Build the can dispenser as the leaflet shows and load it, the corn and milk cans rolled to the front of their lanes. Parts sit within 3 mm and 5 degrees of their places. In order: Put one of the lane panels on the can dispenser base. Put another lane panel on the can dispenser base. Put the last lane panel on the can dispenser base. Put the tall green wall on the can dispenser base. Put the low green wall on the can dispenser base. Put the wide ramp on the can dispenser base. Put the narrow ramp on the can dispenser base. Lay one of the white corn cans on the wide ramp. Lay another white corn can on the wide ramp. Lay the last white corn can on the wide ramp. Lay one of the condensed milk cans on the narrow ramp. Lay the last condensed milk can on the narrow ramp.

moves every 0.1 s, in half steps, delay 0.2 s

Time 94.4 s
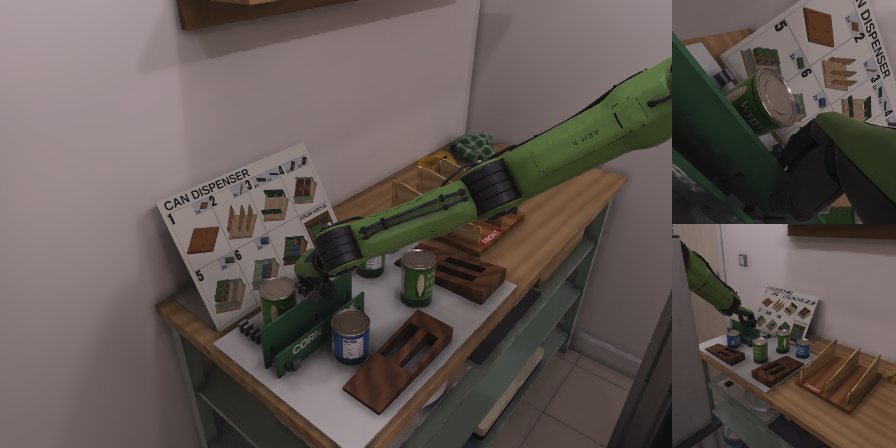C531 R487661451527591530427499568013t515533624i524561626m507561625r490540566e563600441

Ri500494500
Rt500503500i500494499m500495500
Rt500504500i500495499m500495500
Rt500499500i500499499m500495500
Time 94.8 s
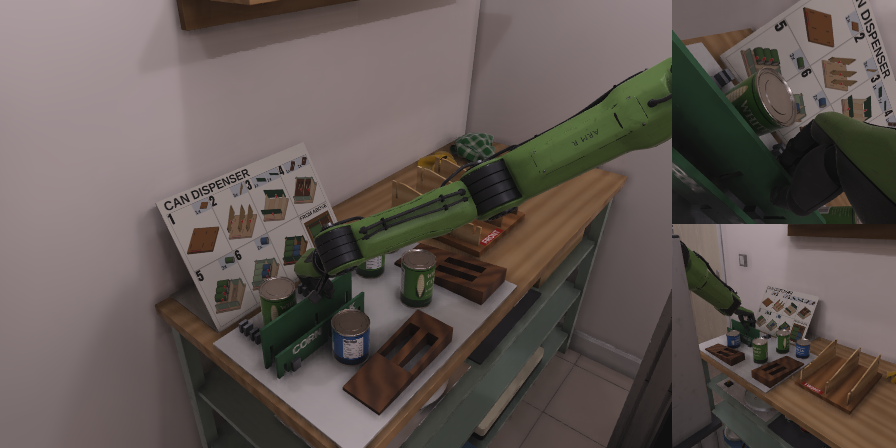C531 R487661451527591530427499568005t515536624i524555626m507557625r490540566e563600441

Rt500502500i499499500m499500500
Rt501510496i498495498m499497498r500501499
Rt502519493i498492497m499494496r500500497
R500500500t502522491i497489495m499491495r500500497
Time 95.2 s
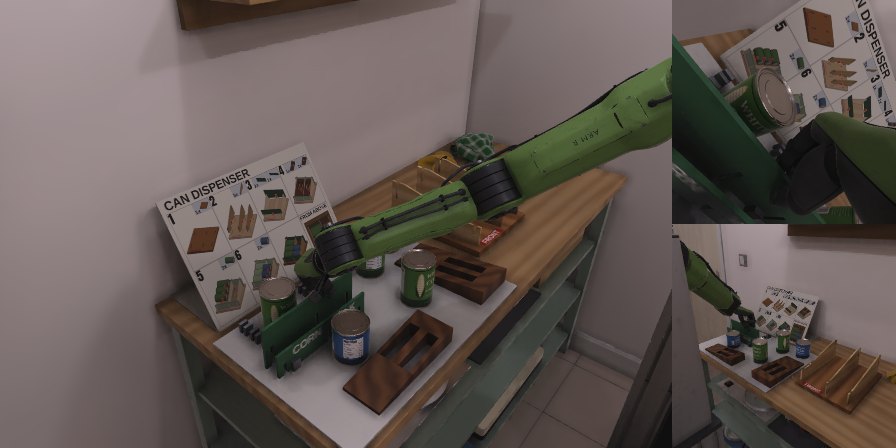C531 R487661451527591530427499568003t515536625i524554626m506554625r490540565e563600441

Rt502520492r500500497
Rr500500497
hold
Rr500501497
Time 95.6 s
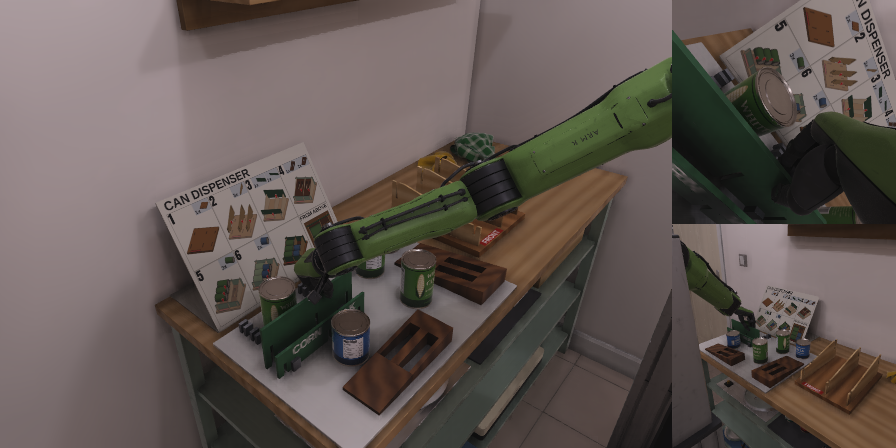C531 R487661451527591530427499568001t514538624i523553625m505554625r490540562e563600441

hold
Rr500501497
R500500498500502500500
hold
Rr500499500
